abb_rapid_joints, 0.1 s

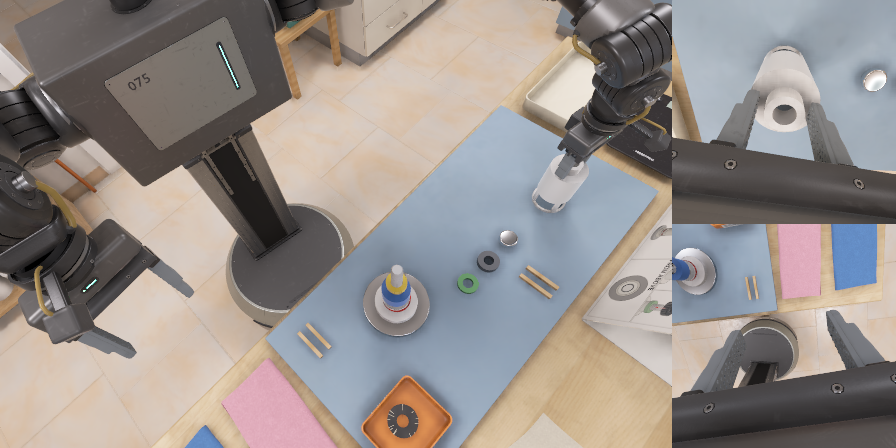R joints 144 30 -114 115 -69 30 -20, 486 -198 402, 25 7 -96, 26 -97 0, 80. L joints 109 46 -127 64 -74 22 -73, 580 529 151, 0 0 -100, 0 -100 0, 48. Torso joints 802. Base. Camera 736 -43 840, -44 17 -88, 57 81 -12
T_ROB_R: MoveAbsJ [144.2,30.0,-113.9,114.7,-68.8,29.9,-20.4], vmax, fine, tool0;
T_ROB_R: g_MoveTo 80.0;
T_ROB_L: MoveAbsJ [108.6,45.9,-127.5,63.7,-74.1,22.0,-73.3], vmax, fine, tool0;
T_ROB_L: g_MoveTo 48.0;
Set_torso [801.6];
Set_base [0.0,0.0,0.0];

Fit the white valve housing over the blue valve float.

T_ROB_L: MoveAbsJ [108.6,45.8,-127.5,63.5,-74.1,22.0,-73.4], vmax, fine, tool0;
T_ROB_L: g_MoveTo 41.0;
Set_base [-0.1,0.0,0.0];
